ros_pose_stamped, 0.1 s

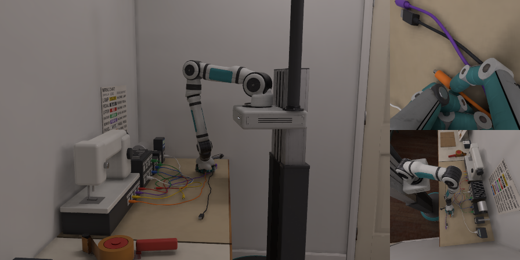R 296 -311 4, -5 -67 -74, 63 55 -54, 23, tips 0 25 113, 7 -6 132, -16 -19 80, -6 6 132, -27 -9 147. Base. Camera 384 1657 561, -1 -99 -15, -100 1 0
pose: {position: {x: 0.2963, y: -0.3108, z: 0.0039}, orientation: {x: 0.322, y: 0.876, z: -0.345, w: 0.096}}
gripper: {position: 0.0228}
thumb: {thumb_x: 0.0000, thumb_y: 0.0247, thumb_z: 0.1127}
index: {index_x: 0.0073, index_y: -0.0056, index_z: 0.1322}
middle: {middle_x: -0.0162, middle_y: -0.0191, middle_z: 0.0803}
ring: {ring_x: -0.0059, ring_y: 0.0060, ring_z: 0.1322}
little: {little_x: -0.0271, little_y: -0.0087, little_z: 0.1466}
base: {forward: 0.0000, left: 0.0000, turn_left: 0.000}

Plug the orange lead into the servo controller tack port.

pose: {position: {x: 0.2971, y: -0.3118, z: 0.0035}, orientation: {x: 0.323, y: 0.876, z: -0.345, w: 0.099}}
gripper: {position: 0.0195}
thumb: {thumb_x: 0.0000, thumb_y: 0.0283, thumb_z: 0.1067}
index: {index_x: 0.0023, index_y: 0.0014, index_z: 0.1272}
middle: {middle_x: -0.0133, middle_y: -0.0181, middle_z: 0.0893}
ring: {ring_x: 0.0001, ring_y: 0.0029, ring_z: 0.1272}
little: {little_x: -0.0272, little_y: -0.0087, little_z: 0.1466}
base: {forward: 0.0001, left: -0.0001, turn_left: 0.000}
